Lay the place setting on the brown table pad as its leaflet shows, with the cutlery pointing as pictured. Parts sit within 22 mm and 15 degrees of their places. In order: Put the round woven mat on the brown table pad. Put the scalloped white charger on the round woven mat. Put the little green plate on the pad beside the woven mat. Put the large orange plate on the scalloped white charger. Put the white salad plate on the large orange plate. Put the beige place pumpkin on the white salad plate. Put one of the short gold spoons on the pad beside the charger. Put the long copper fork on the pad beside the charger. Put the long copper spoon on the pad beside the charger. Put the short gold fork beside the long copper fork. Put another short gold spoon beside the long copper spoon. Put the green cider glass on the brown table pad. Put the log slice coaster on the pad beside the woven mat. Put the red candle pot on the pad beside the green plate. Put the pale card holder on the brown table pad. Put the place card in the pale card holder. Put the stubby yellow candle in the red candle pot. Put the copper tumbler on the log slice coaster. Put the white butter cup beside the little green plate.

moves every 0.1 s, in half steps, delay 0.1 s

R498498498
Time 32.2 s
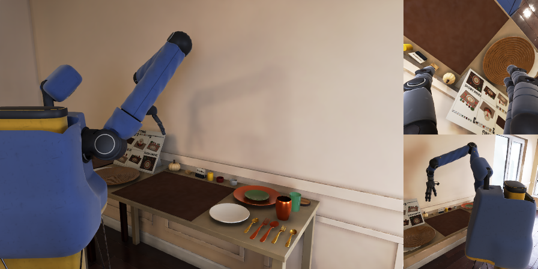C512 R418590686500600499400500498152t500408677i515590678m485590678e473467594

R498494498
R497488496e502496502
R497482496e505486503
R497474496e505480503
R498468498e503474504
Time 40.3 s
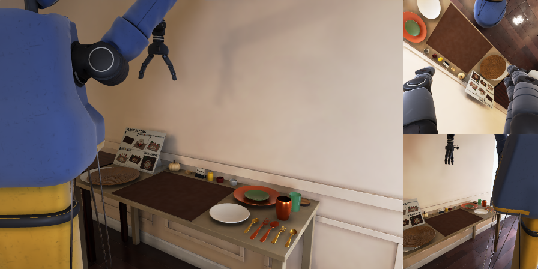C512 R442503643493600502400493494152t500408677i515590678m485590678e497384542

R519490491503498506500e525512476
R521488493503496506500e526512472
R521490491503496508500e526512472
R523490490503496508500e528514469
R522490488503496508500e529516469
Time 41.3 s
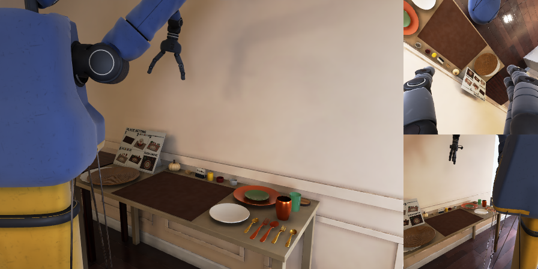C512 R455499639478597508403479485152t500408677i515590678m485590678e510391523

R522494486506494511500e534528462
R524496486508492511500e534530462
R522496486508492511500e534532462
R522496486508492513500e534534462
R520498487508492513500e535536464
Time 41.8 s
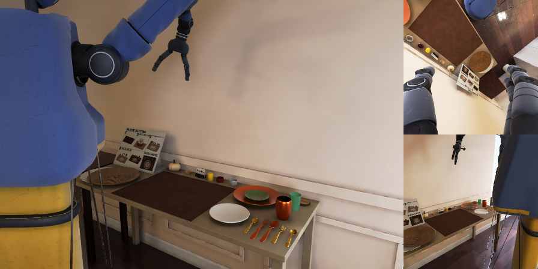C512 R462498635466593512407470477152t500408677i515590678m485590678e519399512

R518498485510490513500e535538464
R516500485510490513500e535542464
R516500485510488513500e535544466
R514502486510488515500e533546468
R512504488512488514500e533548468
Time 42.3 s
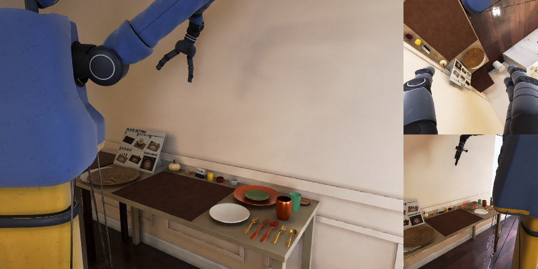C512 R467499632454587517415461465152t500408677i515590678m485590678e527409502

R510504488512488514500e534552470
R506504487512488514500e534554470
R504506489514486514500e532554473
R502508489515486516500e533558477
R503512495515488516500e535564480
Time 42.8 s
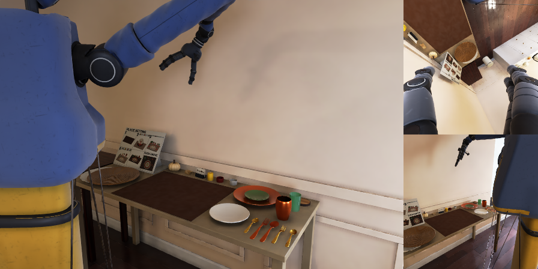C512 R470501630440577521425456450152t500408677i515590678m485590678e536423494

R509520505514492514500e537572488
R517530518514498512500e538580496
R521538529512504510500e539584502
R518544534509506509500e536584510
R514548536509506507500e531584517
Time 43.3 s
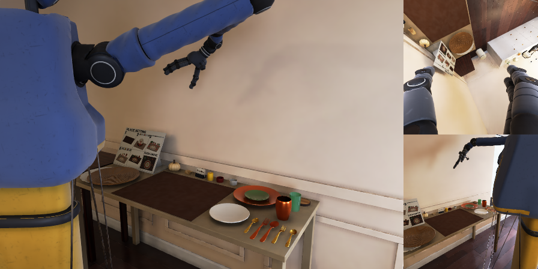C512 R474509634431567528432454442152t500408677i515590678m485590678e545444494

R508548537509506505500e528584522
R502550538507504505500e526582526
R498552539507504505500e523580529
R492554540507502505500e519580533
R486554541507502505500e516580536
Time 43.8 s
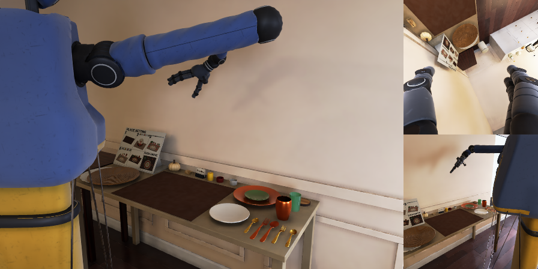C512 R477523645428560535433454441152t500408677i515590678m485590678e552467502

R482554541507502503500e511576541
R474554543507500503500e507572545
R468554544506500501500e502566550
R465556544504500501500e502568552
R459554545504498499500
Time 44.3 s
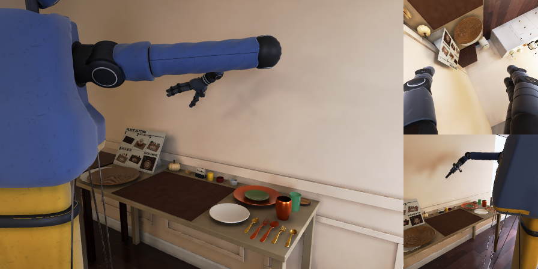C512 R471539658426556538435455439152t500408677i515590678m485590678e554487515

R450556544504498499500
R446560545502500502500e493560560
R442564542498500502500e487556561
R434566541494500503500e485552569
R431572539494502503500e482552568
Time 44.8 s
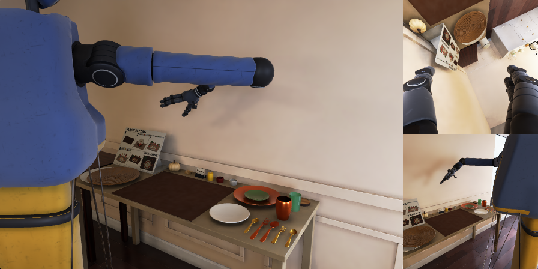C512 R458556671424554536437454437152t500408677i515590678m485590678e552503533

R425570540494502503500e477552574
R419570537494500503500e473548575
R421566535494500501500e473542569
R418564531494500499500e469538574
R419560527495500497500e467536572
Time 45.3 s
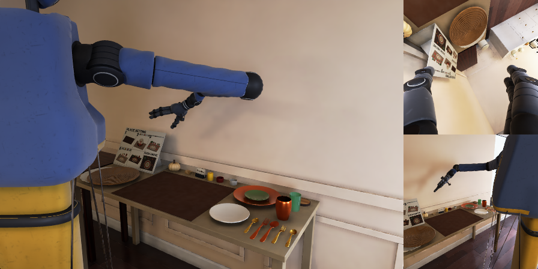C512 R438576682423554533439448440152t500408677i515590678m485590678e545516553

R417558523495498497500e465534570
R414556522495498497500e461532573
R414554522495498497500e459524573
R414552518497496494500e457522572
R415552516497496492500e454520570
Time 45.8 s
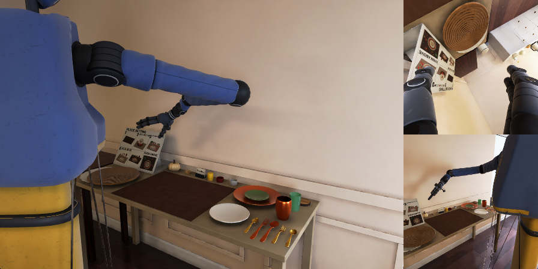C512 R416592689423557528439447441152t500408677i515590678m485590678e535523573

R417550513497498492500e454516568
R417546511499496492500e454510566
R420544509499496492500e452510564
R422540508499496492500e451506562
R424542506498496490500e447506563
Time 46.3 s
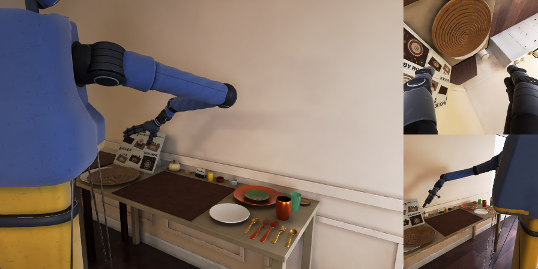C512 R395606694426563523439449440152t500408677i515590678m485590678e522526591

R428540505500496490500e449502559
R432536503500496490500e448498557
R434536502502496488500e446496557
R438534504502496488500e448494553
R441532501502496489500e447492551
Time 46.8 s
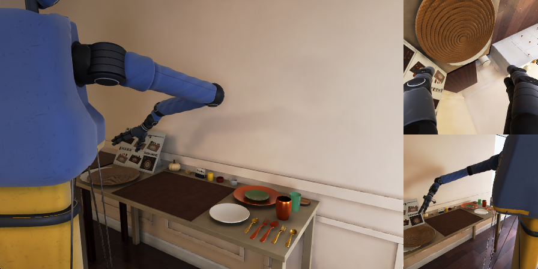C512 R377618696431570519437455437152t500408677i515590678m485590678e509525607

R443528501502494489500e447490549
R448528502504494487500e445492547
R452526502504496487500e448490543
R454524501504496489500e450488540
R458522503504496489500e449488538
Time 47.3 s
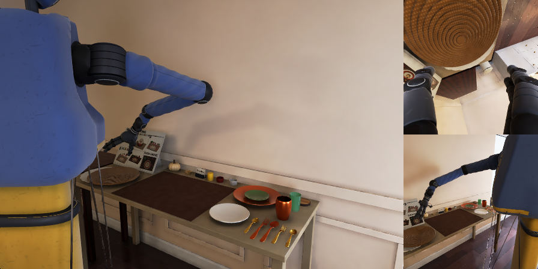C512 R363627697437576518436463433152t500408677i515590678m485590678e495522619

R462520504504496487500e449486536
R464520502504496487500e451484534
R466518503506496489500e452484532
R470518503506496489500e454486530
R472514502504496489500e456484527
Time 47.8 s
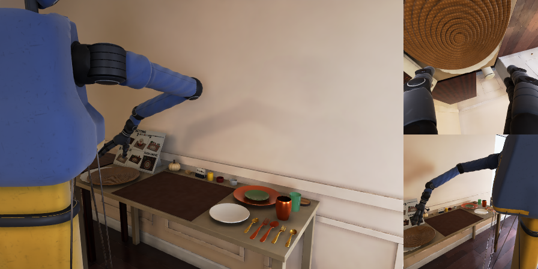C512 R353633699444581518436472429152t500408677i515590678m485590678e483518628

R474512504504498489500e457486525
R477510506507498491500e459486523
R479510505507496491500e457486523
R481508505505498491500e464486518
R481508505505498491500e462488518
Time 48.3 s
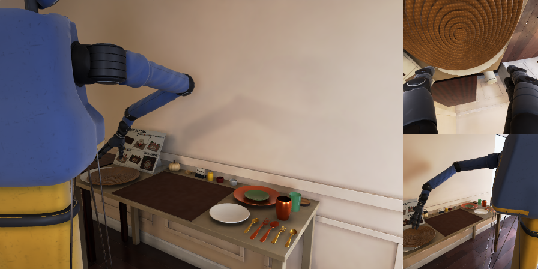C512 R348637701451585520436481426152t500408677i515590678m485590678e472513634

R485506506505498491500e466488516
R485506504505498493500e466488516
R488506504505498493500e472490513
R488504504505498493500e475492510
R489500506505498493500e473494510
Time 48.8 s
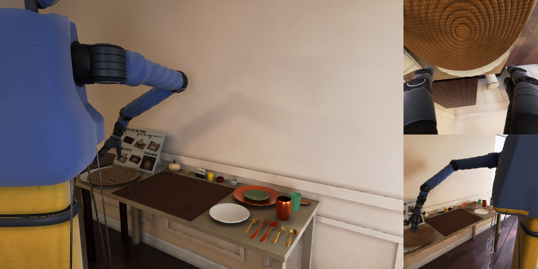C512 R344639703456587523436488424152t500408677i515590678m485590678e464509638

R493502505505498493500e475490510
R492502503503498495500e481496507
R492500501503498495500e481494507
R494500501
R494500501504500497500
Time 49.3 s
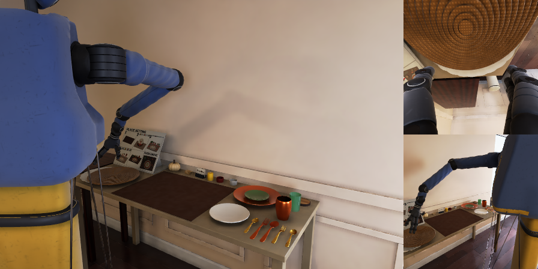C512 R342640705460588525438494422152t500408677i515590678m485590678e459507640

R494498501502500498500
hold
R496496501502500498500
hold
hold
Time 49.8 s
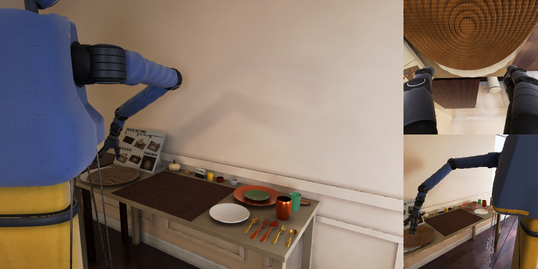C512 R342641706461588526437496422152t500408677i515590678m485590678e458507641

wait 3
R497496496
hold
R497496496
hold
hold
R483506511e477508506
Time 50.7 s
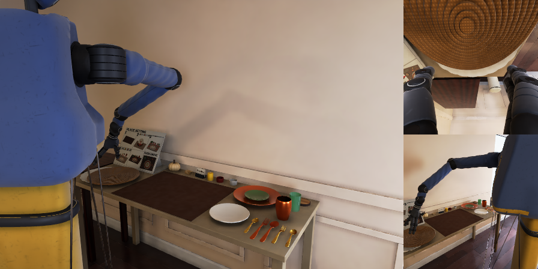C512 R342640705461588526437496422152t500408677i515590678m485590678e458506641

R463516524e451518512
R442528540e426530516
R429536550e407542517
R424542555e401548512
R429544552e400552508
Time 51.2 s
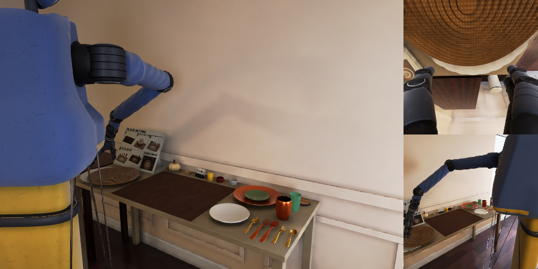C512 R329648715461589526438495422152t500408677i515590678m485590678e439514645

R449552536e423554498
R477556518e450552494
R504542497
R523522482
R548508468
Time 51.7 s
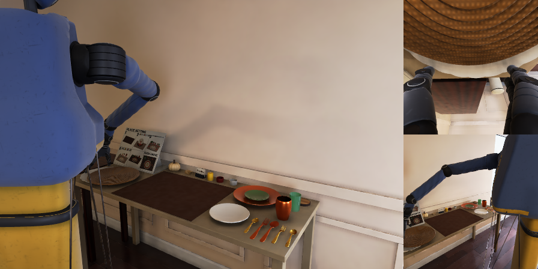C512 R322660722461588526437495422152t500408677i515590678m485590678e430523644

R562502456
R573500450
R573500448e581490485
R573500448e573486486
R573500450
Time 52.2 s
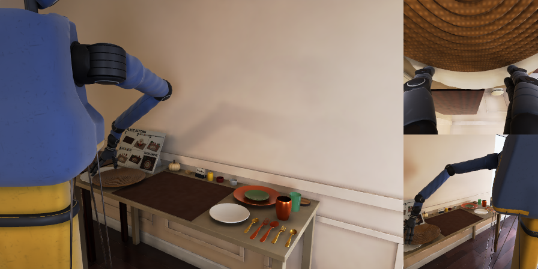C512 R339661710461588527437496422152t500408677i515591678m485590678e451520641

R573500450
R577500449
R575500448e575492474
R571502450e567490475
R560504458e555496477
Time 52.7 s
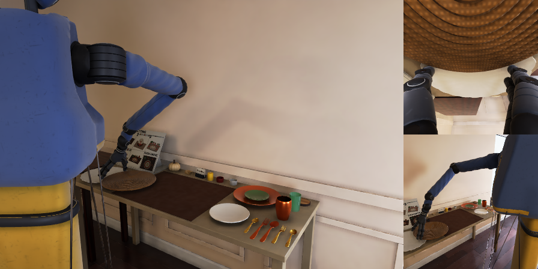C512 R358661696461588527437496422152t500408677i515591678m485590678e471517634

R549510464i500499501e545502479
R540512471e536504482
R538516472i500498501
R551512464
R565506453i500497501e572516456
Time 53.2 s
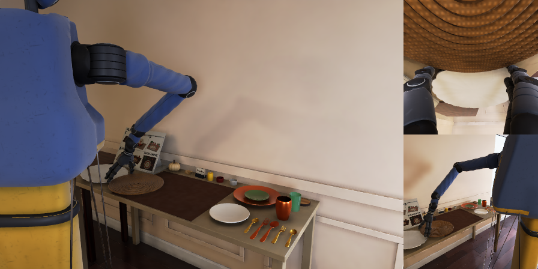C512 R371664687461588527437496422152t500408676i515592678m485590678e483517628

R575502450e584522444
R577502447i500498500
R575500448
R573500448
R573500450e565492449
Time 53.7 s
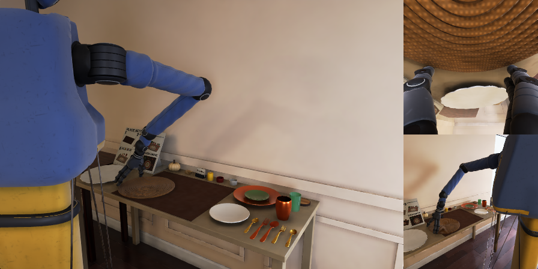C512 R391664674461588527437496422152t500407676i515590678m485590678e503518614

R573500450
R573500450t500502501e572512430
R575500448i500499501
R575500450
R565500453
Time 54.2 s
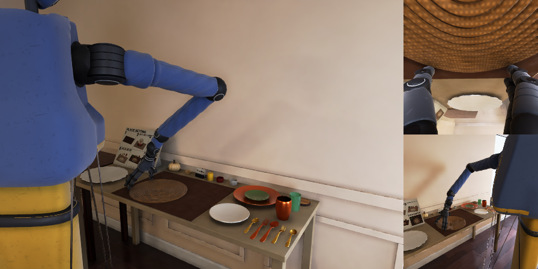C512 R410664660461588527438496422152t500408677i515591678m485590678e520518596

R551500464
R540500471i500498501
R529500479
R524500484
R515500490
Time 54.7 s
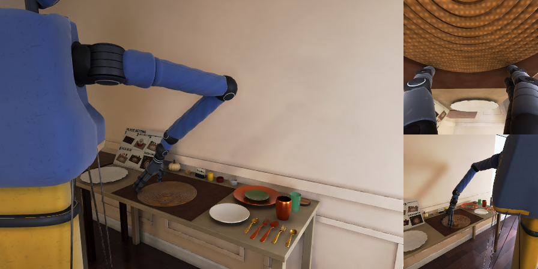C512 R422664652461588527438497422152t500408677i515591678m485590678e528516587

hold
hold
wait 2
Rt500501500
R496492501t500509500i500491500m500492500
R488474504t500512500i500488500m500488500e501486504
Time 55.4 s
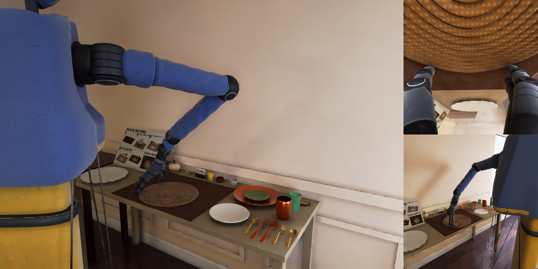C512 R423664651461588526438496422152t500408676i515591678m485590678e528516586

R471460519498506502500t500512500i500488500m500489500e492484515
R449460538498516502500t500509499i500489499m500490499e475494534
R432472553498524500500t500507500i500489500m500489500e458506553
R421480563500530500500t500506500i500489500m500489500e445516563
R419486564500532500500t500506500i500488500m500488500e438518567
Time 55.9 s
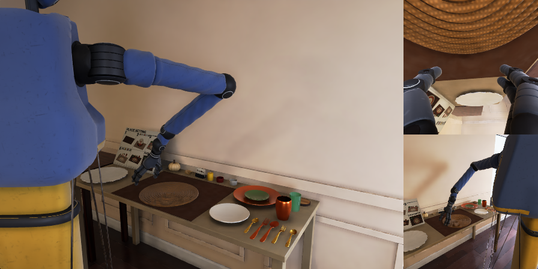C512 R412656661464588530428494431122t500426677i515570678m485570678e520515597

R419488564500532502500t500507500i500488500m500489500e433520565
R417488564500532502500t500508500i500488500m500489500
R419488564500530502500t500508500i500488500m500488500
R417486564500530502500t500509500i500488500m500488500
R419488564500532500500t500509500i500488500m500488500e413518563
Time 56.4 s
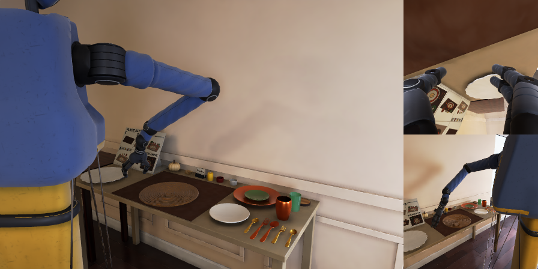C512 R392654679472588539411492455093t500437677i515552678m485552678e502521614

R417488566500532500500t500509500i500488500m500488500e405516564
R417488566500532500500t500509500i500488500m500488500e404518558
R417488566500532502500t500509500i500495500m500490500e401522552
R417486566500532502500t500512500i500495500m500495500e396520549
R419488564500530500500t500512500i500496500m500496500e392524544
